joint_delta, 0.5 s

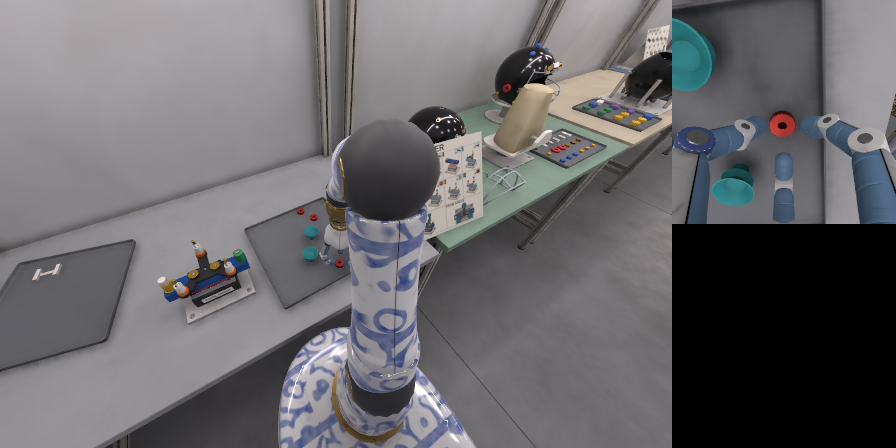R joints 16 12 -5 127 2 41 -167, 381 -118 43, 0 1 -100, -82 57 1, 36, tips 0 -26 146, 22 13 147, -22 13 147. Torso joints 513. Base. Head -30 47. Camera 9 111 657, 59 -34 -73, -50 -87 0

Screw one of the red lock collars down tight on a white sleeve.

R464510463503513485490501t500500500i500500500m500500500
